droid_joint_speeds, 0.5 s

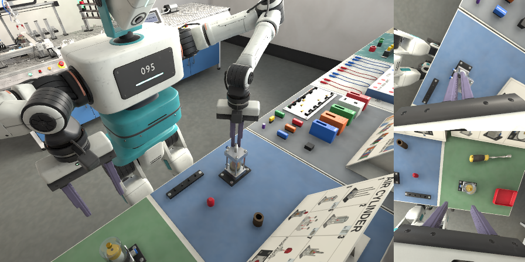R joints 139 73 -121 134 -69 92 63, 304 -288 233, 0 0 -100, -8 -100 0, 71. L joints 114 41 -118 124 -81 71 20, 362 160 134, 0 1 -100, 84 55 1, 9. Torso joints 333. Base. Camera 696 -318 684, -57 51 -65, 71 70 -7

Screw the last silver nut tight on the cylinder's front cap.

[0.00, 0.00, 0.00, 0.00, 0.00, 0.00, 0.00, 0.44, -0.11, 0.07, 0.12, 0.00, -0.05, 0.08, -2.20, 1.00, 0.001, 0.000, 0.000, 0.000]
